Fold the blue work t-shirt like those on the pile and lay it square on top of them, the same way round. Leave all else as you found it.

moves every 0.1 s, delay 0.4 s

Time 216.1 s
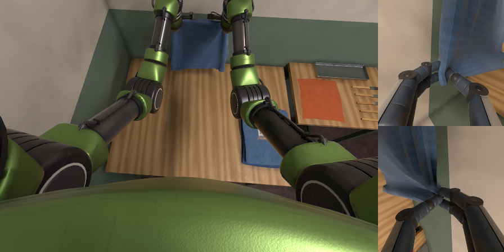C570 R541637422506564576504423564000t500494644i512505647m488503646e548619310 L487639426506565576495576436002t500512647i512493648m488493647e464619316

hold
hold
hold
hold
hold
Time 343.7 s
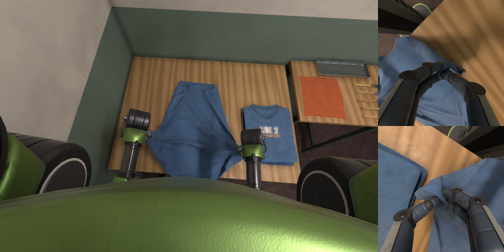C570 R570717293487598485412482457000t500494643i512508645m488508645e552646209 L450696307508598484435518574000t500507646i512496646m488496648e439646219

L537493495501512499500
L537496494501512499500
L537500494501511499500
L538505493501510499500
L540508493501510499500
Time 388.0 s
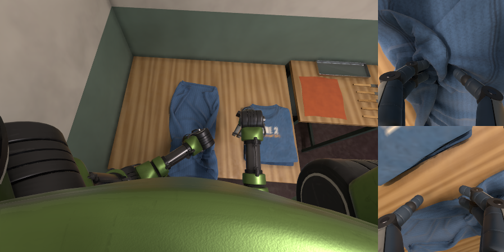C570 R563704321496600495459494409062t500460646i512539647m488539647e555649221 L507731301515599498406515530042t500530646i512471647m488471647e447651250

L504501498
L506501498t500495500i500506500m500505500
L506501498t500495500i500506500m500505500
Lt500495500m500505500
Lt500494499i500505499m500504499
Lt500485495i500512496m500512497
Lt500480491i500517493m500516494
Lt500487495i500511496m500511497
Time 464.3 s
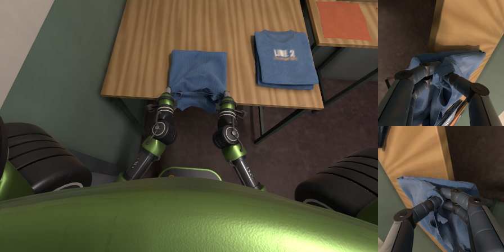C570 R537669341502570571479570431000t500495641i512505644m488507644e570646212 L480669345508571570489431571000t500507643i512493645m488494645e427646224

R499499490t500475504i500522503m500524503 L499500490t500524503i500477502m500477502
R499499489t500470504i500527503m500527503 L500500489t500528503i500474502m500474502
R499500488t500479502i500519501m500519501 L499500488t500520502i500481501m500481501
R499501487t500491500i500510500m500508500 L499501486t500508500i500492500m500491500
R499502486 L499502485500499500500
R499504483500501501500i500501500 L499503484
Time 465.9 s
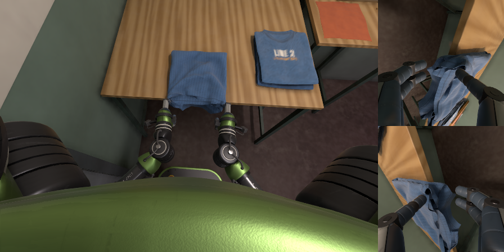C570 R537673326502570571478570432050t500466645i512533647m488533647e583640205 L479673330508570570487431571050t500534645i512467647m488467647e414641220

R501501500501500500500t500495500i500504500m500504500 L500502501502500500500t500504500i500496500m500496500
R501503500503500499500t500487500i500513500m500513500 L500503502503500501500t500513500i500487500m500488500
R502505501504499498500t500479500i500521500m500521500 L499505503505501501500t500520500i500479500m500480500
R502505502505499497500t500480500i500520500m500521500 L499505505506501502500t500520500i500479500m500480500
R503505504506499497500 L499505507506501502500
R502505505507499497500 L500505508506501502500
R502506508507498497500 L500505509507502502500
R501505509507498497500 L500506511508502503500
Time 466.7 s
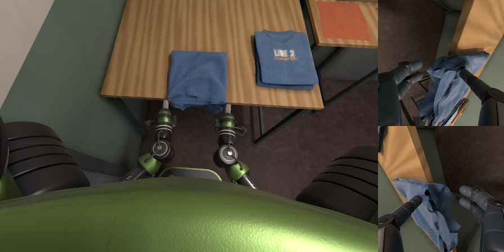C570 R537674326503568573479572434080t500451645i512548647m488548647e583640205 L479674331507567573488427568079t500549646i512452647m488453647e414641219

R501505512506498497500i500501500 L500505513506502502500m500499500
R501504515504499498500 L500504516504501502500
R501503521 L501503521
R501502526 L502503524501500500500
R501502529 L503503526
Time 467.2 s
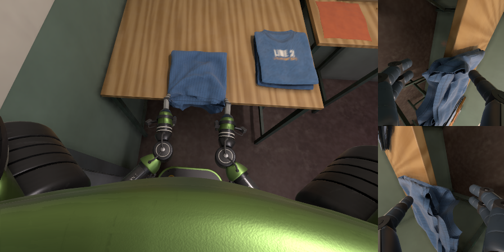C570 R538676329504560580484580442099t500442645i512557647m488558647e580641205 L479676335507559580493420560098t500558646i512443647m488443647e417642220

R502502528 L502503524
R501501522 L502501519
R501500515 L501499513
R500497508 L502496507
R499493505 L501493504
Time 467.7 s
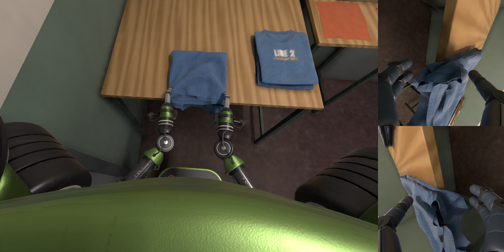C570 R538677340505558582486581443099t500442645i512557647m488558647e571645210 L479678346507557582494419558098t500558646i512443647m488443647e426646223

R498488503 L501489502
R499486503 L501486501
R499485502 L502485500
R499485502501500500500 L501484500
R499485501 L501484500
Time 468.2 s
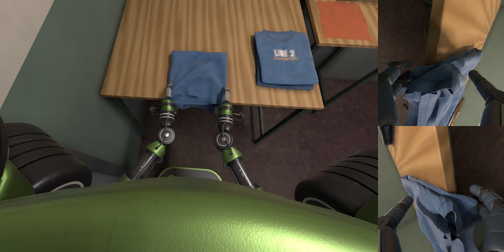C570 R539676346505558582486581443099t500441645i512557647m488558647e568646213 L480676351507557582494419558098t500558646i512443647m488443647e429647225

R499486500 L501486500
R499491499 L501491499
hold
R500499499
hold
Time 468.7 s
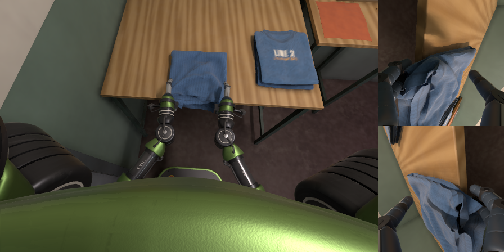C570 R538670347505557582486582444099t500441645i512557647m488558647e568646213 L481670351507557582494419558099t500558646i512443647m488443647e429647225

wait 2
R499502498t500507500i500494500m500494500 L501502498t500494500i500506500m500506500
R499504495t500513500i500488500m500489500 L501504496t500488500i500512500m500512500
R498505494t500513500m500488500 L501506494t500488500i500512500m500512500
R499506493t500512500i500488500m500488500 L501506494t500489500i500512500m500512500
R498506493t500512500i500488500m500488500 L501506493t500488500i500512500m500512500
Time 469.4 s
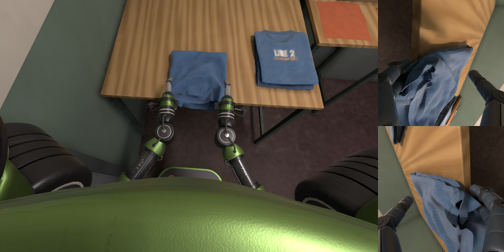C570 R538668347505557582486582444099t500442645i512557647m488558647e569646213 L481668351507557582494419558098t500558646i512443647m488443647e428647225

R499506493t500512500i500488500m500488500 L500506493t500488500i500512500m500512500
Rt500506500i500489500m500488500 Lt500493500i500507500m500507500
R499502498t500505500i500495500m500495500 Lt500493499i500506499m500506499
Rt500503500i500496500m500495500 Lt500497500i500503500m500503500
Rt500506499i500496499m500496499 Lt500494499i500505500m500505500
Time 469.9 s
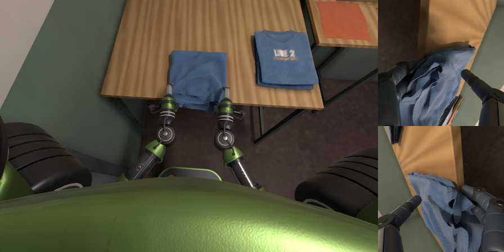C570 R537671344505557582486582444063t500461645i512540647m488541647e570646212 L481671349507557582494419558063t500540646i512460647m488460647e427646224

Rt500502500i500498500m500497500 Lt500485496i500512498m500512498
Rt500506499i500495499m500495499 Lt500497500i500503500m500503500
Rt500499500i500501500m500500501 Lt500504501i500499500m500499500
R500500498t500504500i500495500m500495500 L500501499t500499502i500503501m500503501
R500502496t500504501 L501503497t500497501i500504501m500504501
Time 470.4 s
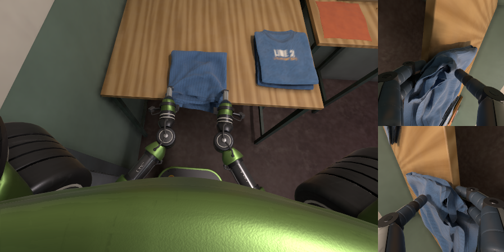C570 R537672343505557582486582444045t500469645i512531646m488531646e571646211 L481672348507557582494419558045t500531645i512469646m488468646e426646224

R499504494t500504501m500495500 L501505495
R498506494t500504500i500496500m500495500 L501505494t500495500i500505500m500505500
R498506495t500505500i500495500m500495500 L501504495t500495500i500506500m500506500
Rt500505500m500495500 Lt500495500i500506500m500506500
Rt500505500i500496500m500495500 L500501498t500495500i500505500m500506500
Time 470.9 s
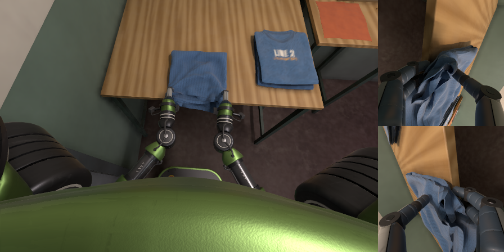C570 R537672343505557582486582444036t500474645i512526646m488526647e571645211 L481672347507557582494419558033t500525645i512475647m488474647e426646224

Rt500505500i500496500m500495500 Lt500495500i500506500m500506500
Rt500505500i500496500m500495500 Lt500495500i500506500m500506500
Rt500505500i500496500m500495500 Lt500495500i500506500m500506500
Rt500505500i500496500m500495500 Lt500495500i500506500m500506500
Rt500505500i500496500m500495500 Lt500494500i500506500m500506500
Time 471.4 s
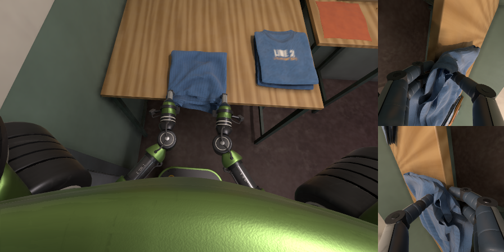C570 R536674341505557582486582444023t500480646i512520646m488520647e572645211 L482674346507557582494419558020t500518646i512482647m488482647e425646224

Rt500505500i500495500m500494500 Lt500494499i500507499m500507499
Rt500505500i500495500m500494500 Lt500495499i500508499m500508499
Rt500506500i500495500m500494500 Lt500498499i500508499m500508499
Rt500506499i500495500m500493499 Li500503499m500508499
Rt500507499i500494500m500492499 Lt500488495i500509496m500508496
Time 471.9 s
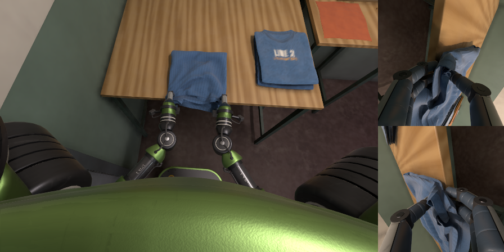C570 R536674341505557582486582444010t500487646i512515646m488513647e572645211 L482674346507557582494419558009t500514647i512488648m488488648e425646224

Rt500502499m500492499 Lt500477490i500516492m500515492
Ri500492499m500497498 Lt500469484i500523488m500521488
Rt500503498i500491499 Lt500469483i500523488m500522488
Ri500492499m500498498
Rt500508497i500494497m500494498
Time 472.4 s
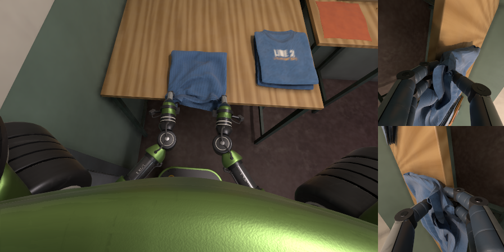C570 R536674341505557582486582444004t500489647i512511648m488509648e572645211 L482674346507557582494419558007t500515647i512491648m488492648e425646224

Rt500518491i500488493m500486494
Rt500527485i500481489m500479490
Rt500530483i500477488m500477488
hold
Ri500478488
hold
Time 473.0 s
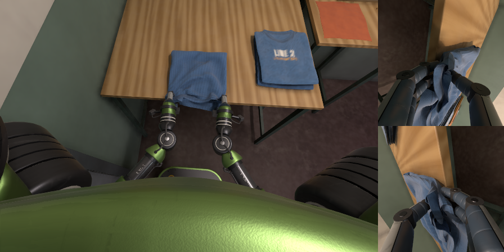C570 R536674341505557582486582444002t500489646i512507647m488508647e572645211 L482674346507557582494419558005t500513646i512491648m488493647e425646224

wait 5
R501495501498500500500 L500495501499500500500
R501491502497500500500 L500491503498500500500
R501487504496500500500 L500487504496500501500
R501485504496500500500 L500485504495500501500
R501483505495500500500 L500481505495501501500
R501481505494500501500 L500480506495501500500
R501478506494500501500 L500479506494500500500
R500477507493500501500 L500478506493500501500
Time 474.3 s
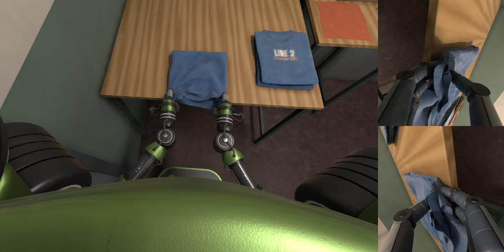C570 R537670343505561579486579440002t500489646i512507647m488508647e571645211 L482670347507561579494421561005t500513646i512491648m488493647e426646224

R500475508493500500500 L500476506493500501500
R500474508493500500500 L500475507493500501500t500471484
R501473508493499500500 L500473508493500500500
R501472509492500500500 L501472508492500501500
R501471509492500501500 L500471508492500501500
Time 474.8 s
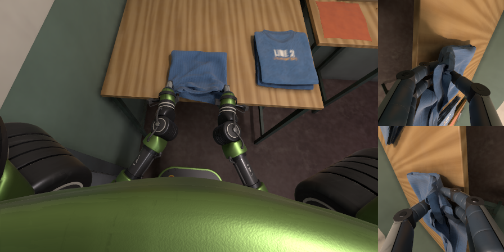C570 R537661346504569573485572433002t500489646i512507647m488508647e567647215 L482661350506569573495428569005t500513646i512491648m488492647e430648227

R500471509492500501500 L500470508492501501500
R501470509492500501500 L500470509492501501500
R501469509492499500500 L501470509492500501500
R501469509492499500500 L502470509492500501500
R501470509492500500500 L501469509492500500500
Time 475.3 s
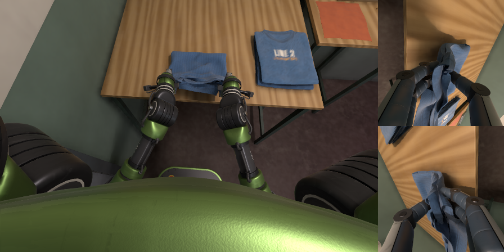C570 R538649350503577564484563424002t500489646i512507647m488508647e561650226 L482649353506577564496437577005t500513646i512490648m488492647e438650236

R500470509492500500500 L500469509492500500500
R500470509492500500500 L500470508493500500500
R501472508493500501500 L500472508493500501500
R501473508493500501500 L501473509493500501500
R501475507494500501500 L501474508494500501500
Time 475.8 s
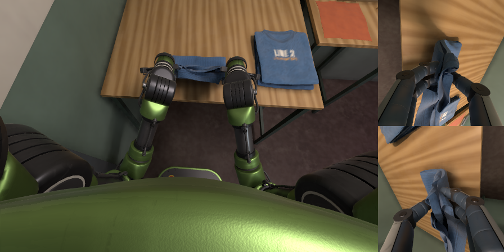C570 R538635354502584554485553417002t500489646i512507647m488509647e554651245 L482635358506584553496447585004t500513646i512491648m488492647e448651253

R501477507494500500500 L500476508494500500500
R500479506495500500500 L500479507495500500500
R500481505496500500500 L500482505496500500500
R500487503 L500488502
hold
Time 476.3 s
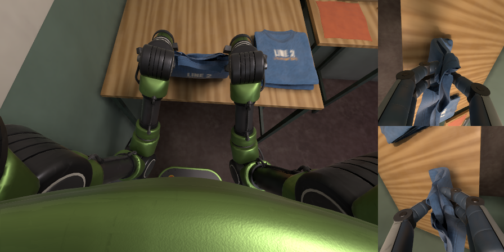C570 R538624357501590544484544412002t500489646i512507647m488509647e549648264 L482624361505590544497456590004t500512646i512491648m488492647e457648271

hold
hold
hold
hold
hold
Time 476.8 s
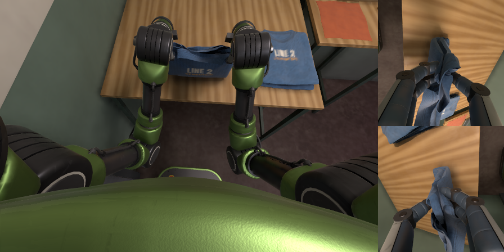C570 R538619359501591541484541410002t500489646i512507647m488509647e547646272 L482619363505591541497459591004t500512646i512491648m488492647e459645278

hold
R500496499 L500496499
R500490499e500490502 L500490499e501490502
R500481499e500482502 L500481499e501481502
R500473498e499475504 L500473499e501475504
R500472498e499474505 L500471499e502474505
R500472498e499475504 L500472499e501475504
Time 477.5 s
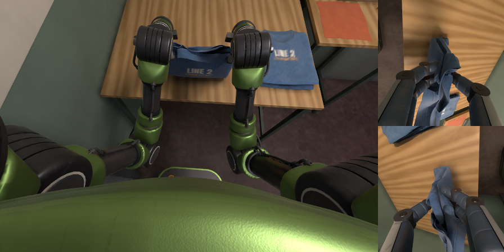C570 R538618359501591541484541410002t500489646i512507647m488509647e547645272 L482618363505591541497459591004t500512646i512491648m488492647e460645279

R500475499e500475502 L499475499e500475501
R500475499e500475502 L499475499e500475501
R500477499e500476500 L500477499e500476500
R500477499500500500500e500476501 L500476499e500476500
R500480499e501477497 L500480499e498477497
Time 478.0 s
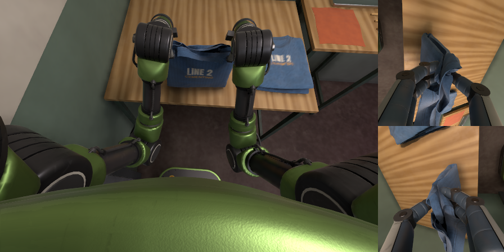C570 R538617359501591541484541410002t500489646i512507647m488509647e547645273 L482617363505591541497459591004t500512646i512491648m488492647e460645280

R500487499e502483495 L500487499e498483495
hold
hold
hold
hold
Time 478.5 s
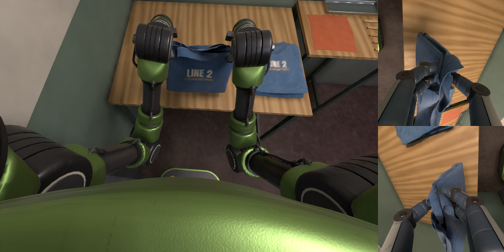C570 R538619359501591541484541410002t500489646i512507647m488509647e547645272 L482618363505591541497459591004t500512646i512491648m488492647e460645279

hold
hold
hold
hold
hold
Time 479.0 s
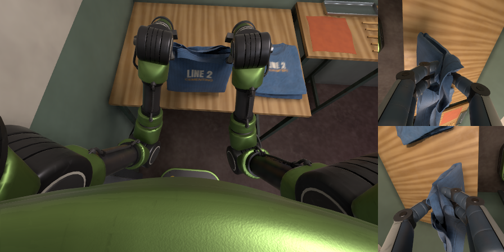C570 R538619359501591541484541410002t500489646i512507647m488509647e547646272 L482619363505591541497459591004t500512646i512491648m488492647e459645278

hold
hold
hold
hold
hold
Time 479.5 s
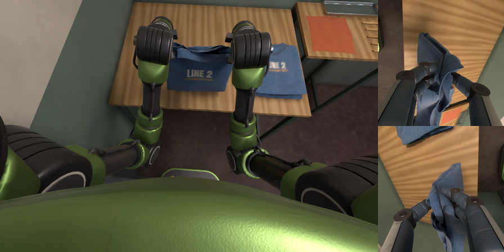C570 R538619359501591541484541410002t500489646i512507647m488509647e547646272 L482619363505591541497459591004t500512646i512491648m488492647e459645278

hold
hold
hold
hold
hold
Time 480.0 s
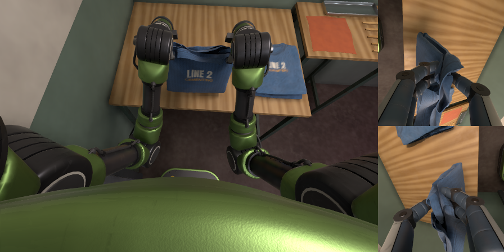C570 R538619359501591541484541410002t500489646i512507647m488509647e547646272 L482619363505591541497459591004t500512646i512491648m488492647e459645278

hold
hold
hold
B500498500
B499492500
B499483501
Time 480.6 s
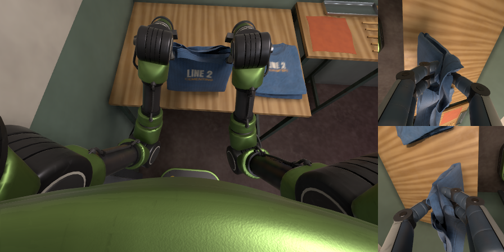C570 R538619359501591541484541410002t500489646i512507647m488509647e547646272 L482619363505591541497459591004t500512646i512491648m488492647e459645278

B498474501
R505499498 B497466501
B497459501
B497452501
B496446501
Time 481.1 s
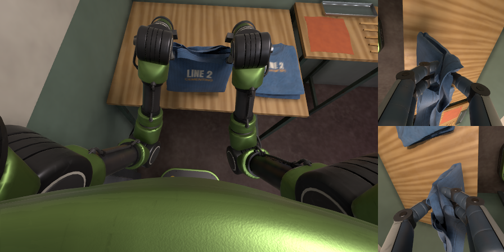C570 R539619359502591541484541410002t500489646i512507647m488509647e549646272 L483619363505591541497459591004t500512646i512491648m488492647e461645278

B495441502
L501499498 B495437502
B496434502
B496433501
B495433501
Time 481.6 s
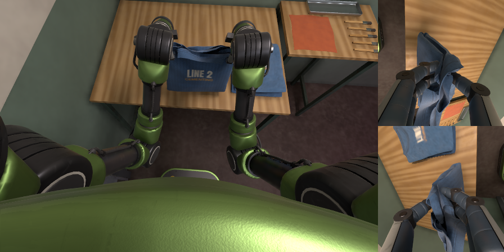C570 R539619359502591541484541410002t500489646i512507647m488509647e548645272 L483619363505591541497459591004t500512646i512491648m488492647e460645278

B495433502
B495435502
B495438502
B496442502
B496447501
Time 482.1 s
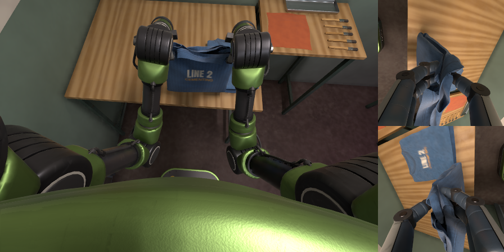C570 R538619359501591541484541410002t500489646i512507647m488509648e547646272 L482619363505591541497459591004t500512646i512491648m488492647e459645278

B497454501
B497461501
B498468501
B498476501
B499485500
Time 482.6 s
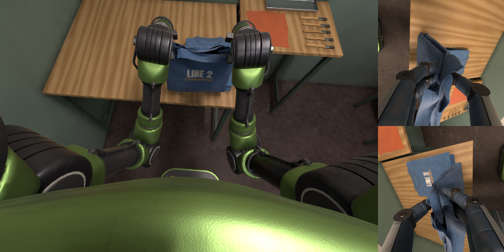C570 R538619359501591541484541410002t500489646i512507647m488509648e546646272 L482619363504591541497459591004t500512646i512491648m488492647e458645278

hold
R497499499
hold
hold
hold
